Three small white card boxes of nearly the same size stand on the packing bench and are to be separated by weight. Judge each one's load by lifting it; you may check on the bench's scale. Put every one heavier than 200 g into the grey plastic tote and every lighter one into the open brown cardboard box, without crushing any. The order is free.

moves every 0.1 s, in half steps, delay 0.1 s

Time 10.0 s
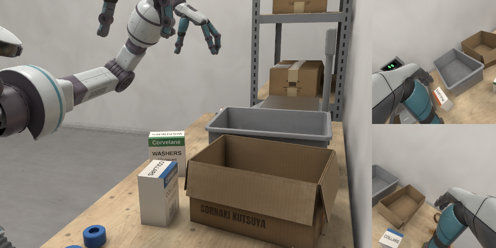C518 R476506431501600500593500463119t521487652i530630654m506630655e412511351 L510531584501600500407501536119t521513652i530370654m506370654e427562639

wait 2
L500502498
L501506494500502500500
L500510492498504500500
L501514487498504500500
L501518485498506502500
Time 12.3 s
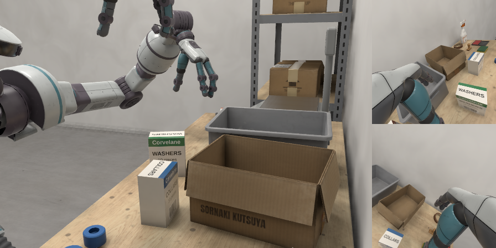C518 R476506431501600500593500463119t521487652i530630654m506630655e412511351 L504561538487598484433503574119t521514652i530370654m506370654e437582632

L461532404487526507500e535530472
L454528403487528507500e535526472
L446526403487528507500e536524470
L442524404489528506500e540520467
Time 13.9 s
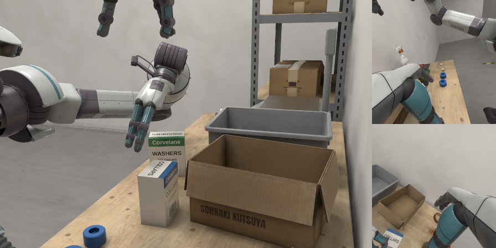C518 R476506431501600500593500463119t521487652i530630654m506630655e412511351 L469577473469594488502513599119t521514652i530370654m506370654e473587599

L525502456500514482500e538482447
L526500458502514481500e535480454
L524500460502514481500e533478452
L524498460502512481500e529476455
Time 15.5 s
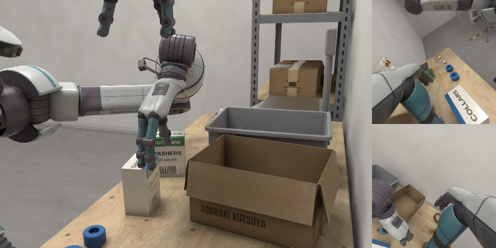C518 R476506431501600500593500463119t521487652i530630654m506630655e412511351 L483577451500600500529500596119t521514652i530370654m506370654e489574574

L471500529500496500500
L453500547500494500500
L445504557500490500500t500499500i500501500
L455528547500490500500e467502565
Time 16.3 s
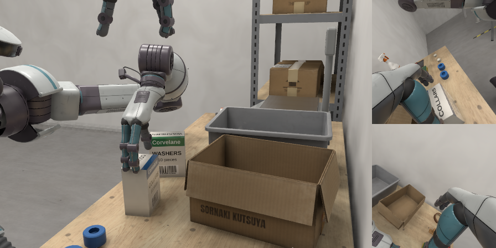C518 R476506431501600500593500463119t521487652i530630654m506630655e412511351 L471587463500600500521500598119t522511653i530373654m506371654e480578591

L500528500m500505500
L500514500m500505500
Lt500497501m500500501
Lt499500500m500502500
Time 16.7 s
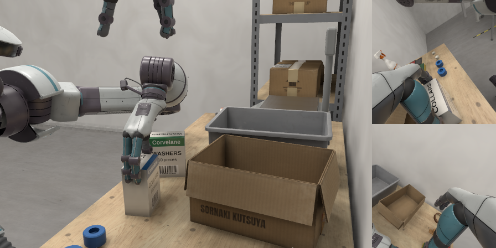C518 R476506431501600500593500463119t521487652i530630654m506630655e412511351 L471592463500600500521500598109t522506653i530378655m506376654e479579592

Lt500496500i500499500m500504500
hold
Lt500496500m500505500
Lt500496500m500505500
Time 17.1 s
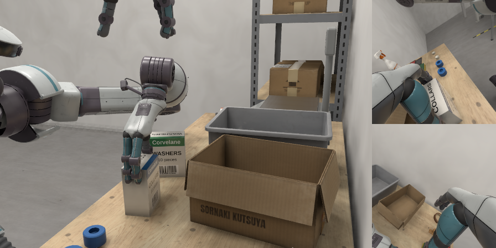C518 R476506431501600500593500463119t521487652i530630654m506630655e412511351 L471592463500600500521500598103t522502653i530377655m506380655e479579592

Lt500495500m500505500
Lt500496500m500499500
Li500502500m500501500
Lt500491501i500506501m500504500
Lt500485501i500510502m500507500
Lt500484501m500507500
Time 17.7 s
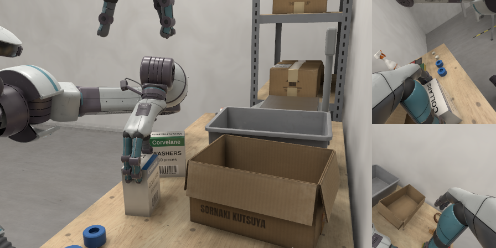C518 R476506431501600500593500463119t521487652i530630654m506630655e412511351 L471592463500600500522500598096t522497654i530381655m506382655e479579592

Lt500483500i500508501m500508500
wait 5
L500490500
L500478500
L500464498
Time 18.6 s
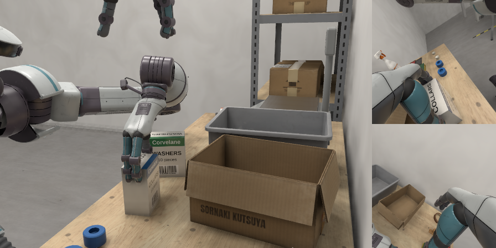C518 R476506431501600500593500463119t521487652i530630654m506630655e412511351 L471590463500600500522500598095t521497653i530382655m506382655e480579592

L500456498
L500458500
L500466502
L500480502e502484500
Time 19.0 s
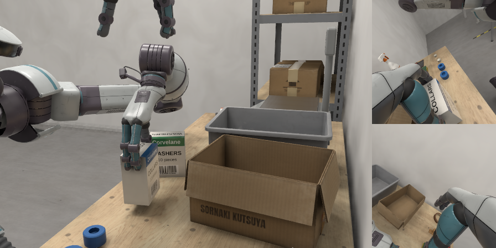C518 R476506431501600500593500463119t521487652i530630654m506630655e412511351 L471582463500600500521500598095t521497653i530382655m506382655e481576589

L500492500
hold
hold
hold
R495500485e477490487
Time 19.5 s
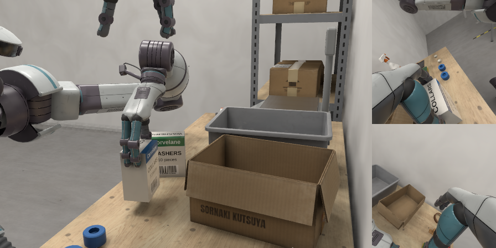C518 R476506431501600500593500463119t521487652i530630654m506630655e412511351 L471581463500600500522500598095t521497653i530382655m506382655e481574590

R487500468e451482472 L500496500
R476498448e428476460 L498482498
R472498438e429488456 L498464498
R474498438e444506459 L502444502500492498500
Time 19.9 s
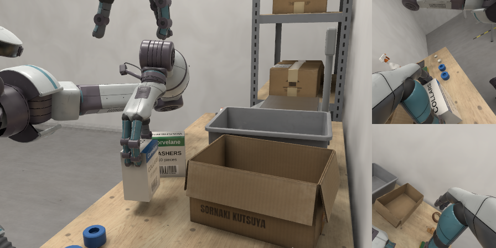C518 R473506423500600500593500463119t521487652i530630654m506630655e399508343 L471579463500600500521500598095t521497653i530382655m506382655e482573589

R480500445e460516466 L509432504500486500500
R485502458 L518422508500480500500
R488500472 L525416511500476500500
R493500487 L533418519500472500500
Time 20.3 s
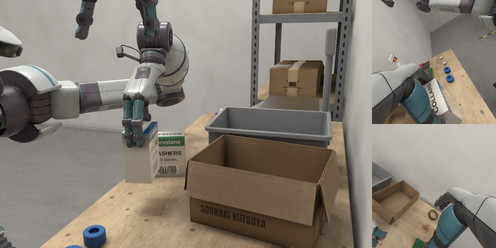C518 R469507413501600501593500463119t521487652i530630654m506630655e392511337 L473565464500600500510500599095t521497653i530382655m506382655e483565588

L540424524500472500500
R500500500 L550436530500472500500e489460517
L556448533500470498500
L561460536502470498500
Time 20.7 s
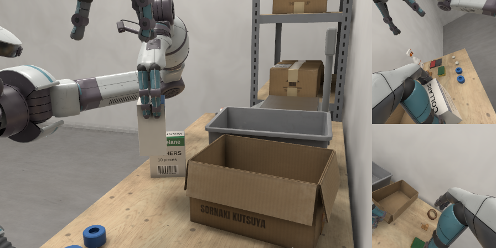C518 R468507412500600500593500463119t521487652i530630654m506630655e392511337 L482550470499600500490500599095t521497653i530382655m506382655e481557591

L563468535502470498500
L563478535500470500500
L565486535500470498500
L565492537502470498500
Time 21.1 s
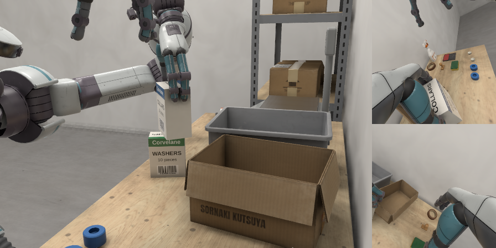C518 R468507412501600500593500463119t521487652i530630654m506630655e392511337 L496544477499600500468500595095t521497653i530382655m506382655e478555595

L563496535502470498500
L563498535500470498500
L563498535500470498500e486492519
L563498537502470500500
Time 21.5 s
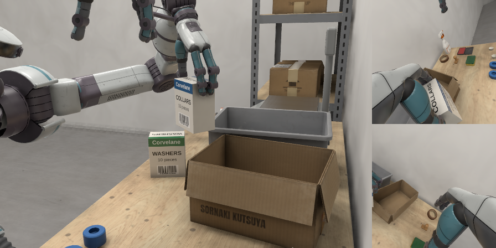C518 R468507412500600500593500463119t521487652i530630654m506630655e392511337 L509544485499600500448500585095t521497653i530382655m506382655e476555599

L563498535502470498500
L565500537502470498500
L565498537502470498500
L568498538500470498500
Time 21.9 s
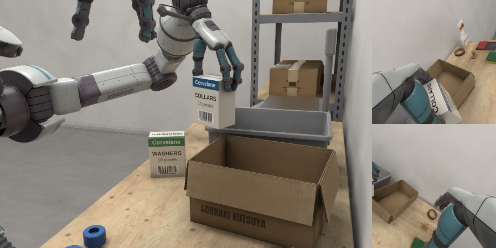C518 R468507412500600500593500463119t521487652i530630654m506630655e392511337 L523544493499600500430499572095t521497653i530382655m506382655e474554600

L570498538500470498500
L572500542502470498500e498494502
L574502541502470498500e498490502
L575508543502472498500
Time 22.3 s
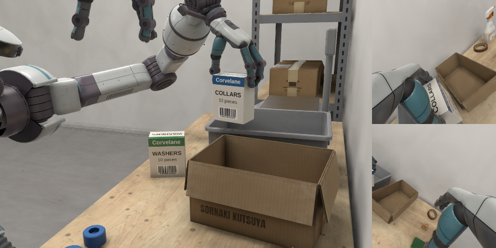C518 R468507412501600500593500463119t521487652i530630654m506630655e392511337 L538544502499600499416500554095t521497653i530382655m506382655e474553601

L574514541502474498500
L572526540502476498500
L565542535502480498500
L546562525502488498500
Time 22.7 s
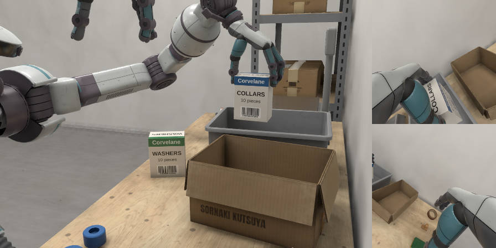C518 R468507412501600500593500463119t521487652i530630654m506630655e392511337 L553548511499600499407500538095t521497653i530382655m506382655e474555601

L526576515
L510584506e481530527
L501586504e478526529
L498584500500500500500e482526522
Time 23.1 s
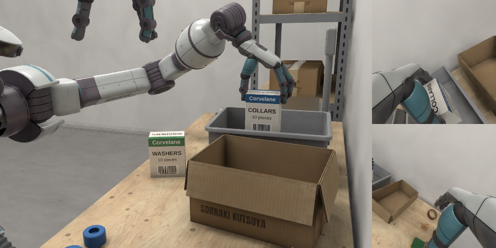C518 R468507412500600500593500463119t521487652i530630654m506630655e392511337 L559564514500600500406500534095t521497653i530382655m506382655e471561606

L498582500e485526518
L498576498e487524515
L500566500e487520515
L500552500e488514513
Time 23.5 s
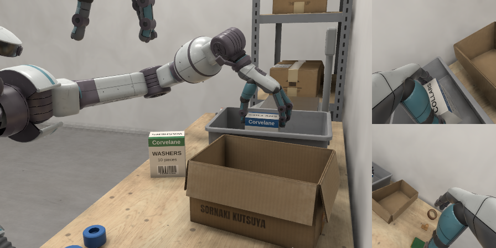C518 R468507412500600500593500463119t521487652i530630654m506630655e392511337 L559582514500600500406500534095t521497653i530382655m506382655e468567609

L498540498
L498528498
L498520500
L500508500
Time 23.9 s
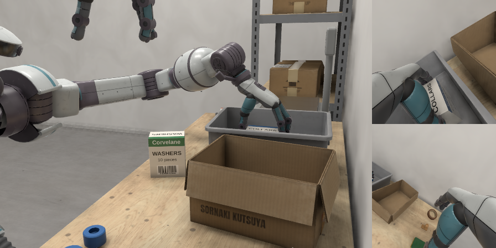C518 R468507412500600500593500463119t521487652i530630654m506630655e392511337 L559590514500600500406500534095t521497653i530382655m506382655e467569610

hold
L500502500
hold
L500498500
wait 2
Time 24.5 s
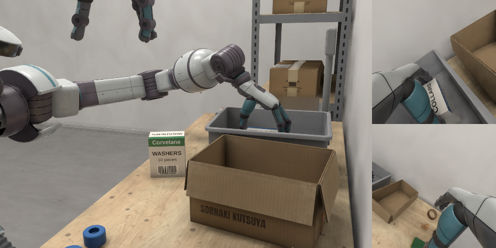C518 R468507412500600500593500463119t521487652i530630654m506630655e392511337 L559590514500600500406500534095t521497654i530382655m506382655e467569611

hold
hold
L500498500
Lt501484501i500506501
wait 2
L500500500t501493500i500503500m500503500
Lt500500499i500500501m500500501
Lt500501500i500499500m500499500
hold
Lt500500501i500501500m500499500
Lt500501500i500499500m500498500
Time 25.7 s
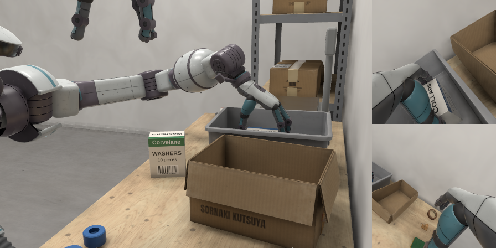C518 R468507412500600500593500463119t521487652i530630654m506630655e392511337 L559590514500600500406500534100t521500654i530379655m506380655e467569610

Lt500505500i500495500m500494500
Lt500511499i500493499m500494500
Lt500508500i500493498m500496500
Li500495498m500499500
hold
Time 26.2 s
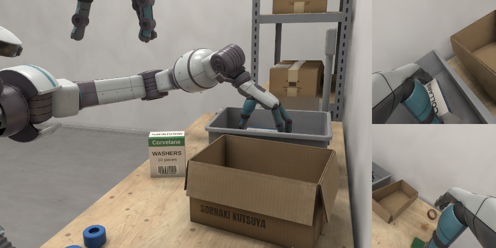C518 R468507412500600500593500463119t521487652i530630654m506630655e392511337 L559590514500600500406500534116t521510653i530372654m506375655e467569610

Li500495498
hold
Li500495498
hold
L500486500
L500464500t500501500i500499500m500499500
L499436504500498500500t500499500i500502501
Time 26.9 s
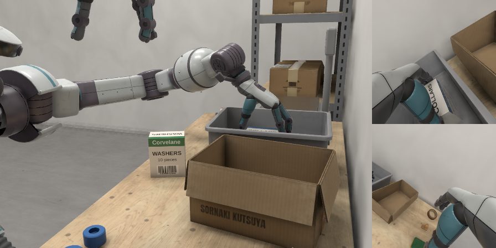C518 R468507412500600500593500463119t521487652i530630654m506630655e392511337 L559587514500600500406500534117t521510653i530370654m506374655e467568610

L497410515t500501500i500503501
L494410540500496500500
L489426570500494500500t500502500m500499500e472474531
L484456596500492500500i500499500
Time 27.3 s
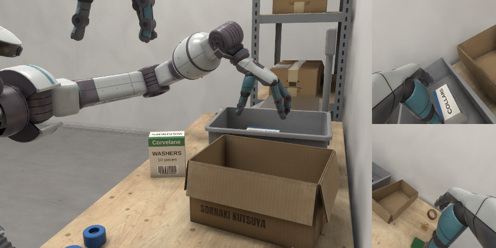C518 R468507411500600501593500463119t521487652i530630654m506630655e392511337 L557570522500600500405500532116t521510653i530374655m506374655e466563612

L481476611500492500500
R500500502 L482492613500492500500t500501500i500498500m500499500
L481496611500492500500t500500501i500499500m500500499
L481500611500490502500t500501500i500499500m500498500
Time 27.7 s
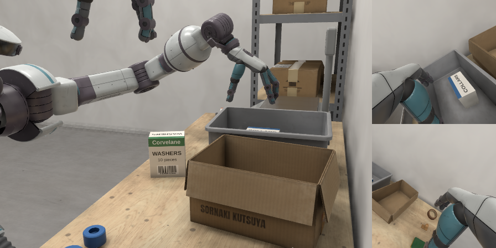C518 R468507412501600500593500463119t521487652i530630654m506630655e392510337 L553567545501600500403501526119t521512652i530372654m506373655e452562624

L481500611500490502500m500499500
L482504613500492502500t500501500i500499500m500498500
L481510611500492500500i500499500m500501500
L483528602502492500500t500502499i500497499m500498500
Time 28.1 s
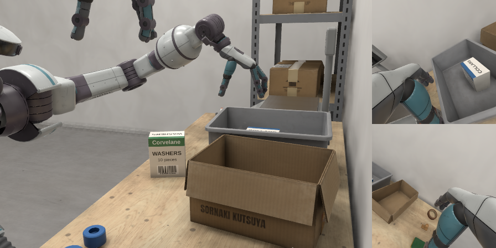C518 R468506412501600500593500463119t521487652i530630654m506630655e392510337 L549568569500600499402500520119t521512652i530372654m506371655e437561634

L484550587502492500500
L489560562
L493558532e463500518
L498544511e484504510
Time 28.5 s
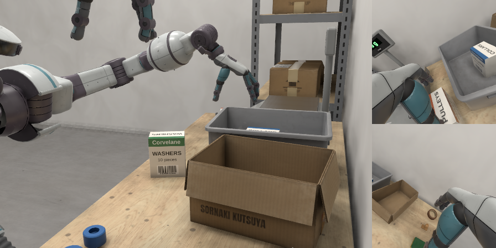C518 R468506412501600500593500463119t521487652i530630654m506630655e392511337 L546579582500600500401500516119t521514651i530370653m506370655e425560640

L500520502
hold
hold
L498498500
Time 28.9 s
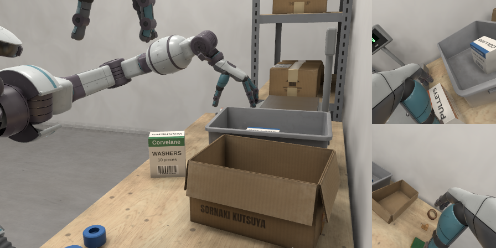C518 R468506412500600500593500463119t521487652i530630654m506630655e392511337 L546582583500600500401500516119t521514651i530370653m506370655e424560640

hold
hold
hold
hold
L500500500
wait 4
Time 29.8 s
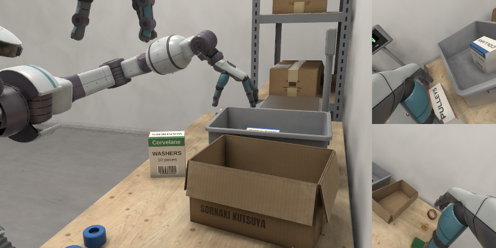C518 R468506412500600500593500463119t521487652i530630654m506630655e392511337 L546581583500600500401500516119t521514651i530370653m506370655e424560640

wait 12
L500514500
L500526500
L498534500
L498532500t500499501i500502501m500502500
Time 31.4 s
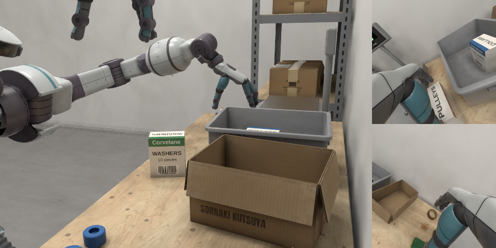C518 R468506412500600500593500463119t521487652i530630654m506630655e392511337 L546586583500600500401500516119t521514651i530370653m506370655e423560641

L500528498t500500501i500501500m500500499
L500520498m500500499
L500512500i500499500m500499500
Li500499500
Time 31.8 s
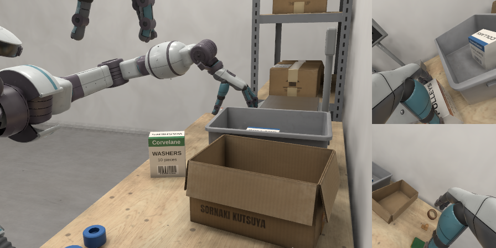C518 R468506412500600500593500463119t521487652i530630654m506630655e392511337 L546590583500600500401500516119t521514651i530370653m506370654e422560641

hold
Lt500495501i500504501m500503500
Lt500492502i500502501m500505500
Lm500505500
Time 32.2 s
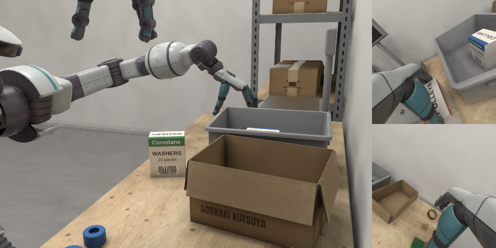C518 R468506412500600500593500463119t521487652i530630654m506630655e392511337 L546590583500600500401500516119t521511652i530371653m506372654e422560641

Lt500499501m500505500
Lm500505500
Lt500498501i500506502m500501500
Lt500491502i500510503m500502501
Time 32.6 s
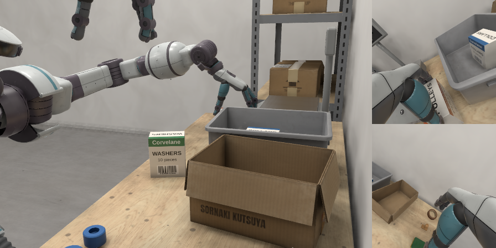C518 R468507412500600500593500463119t521487652i530630654m506630655e392511337 L546590583500600500401500516116t521509653i530370653m506376654e422560641

Lt500485503i500513504m500504501
Lt500484503i500513503m500505500
Lt500485503i499513503m500506500
hold
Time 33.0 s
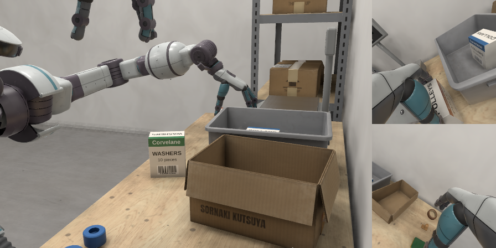C518 R468506412500600500593500463119t521487652i530630654m506630655e392511337 L546590583501600500401501516110t521506654i530374655m506377655e422560641

hold
L500492500t501484503
L500480500
L500464500
